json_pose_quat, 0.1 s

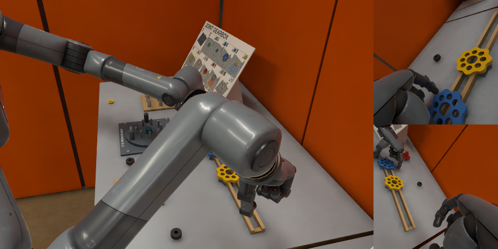R 479 -442 162, 0 0 -100, 96 28 0, 15, tips 17 24 108, 26 68 109, 6 44 75, -13 40 67. L 644 -109 25, 0 -1 -100, -70 72 -1, 55, tips 17 2 124, 28 -95 125, 6 -44 75, -13 -40 67. Base. Camera 170 -708 559, 44 73 -52, 86 -51 0
{"right": {"position": [0.479, -0.442, 0.162], "rotation": [0.000, 0.602, 0.799, -0.001], "gripper": 0.015, "thumb": [0.017, 0.024, 0.108], "index": [0.026, 0.068, 0.109], "middle": [0.006, 0.044, 0.075], "ring": [-0.013, 0.040, 0.067]}, "left": {"position": [0.644, -0.109, 0.025], "rotation": [0.001, -0.376, 0.927, -0.003], "gripper": 0.055, "thumb": [0.017, 0.002, 0.124], "index": [0.028, -0.095, 0.125], "middle": [0.006, -0.044, 0.075], "ring": [-0.013, -0.040, 0.067]}, "base": [0.000, 0.000, 0.000]}

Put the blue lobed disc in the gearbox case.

{"right": {"index": [0.025, 0.067, 0.109], "middle": [0.006, 0.044, 0.074]}, "left": {"gripper": 0.051, "thumb": [0.017, -0.002, 0.124], "index": [0.028, -0.090, 0.125], "ring": [-0.013, -0.040, 0.066]}}
